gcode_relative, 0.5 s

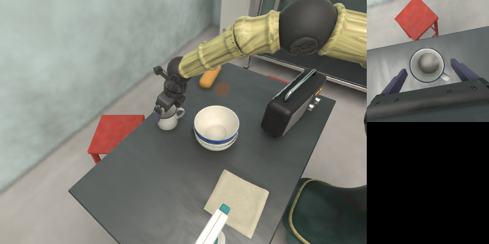R 745 231 89, 38 2 -93, 5 -100 0, 110. Camera 331 593 668, 43 -46 -77, -79 -61 -8

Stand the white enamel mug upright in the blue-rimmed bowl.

G91 G1 X9.2 Y0.7 Z-24.2
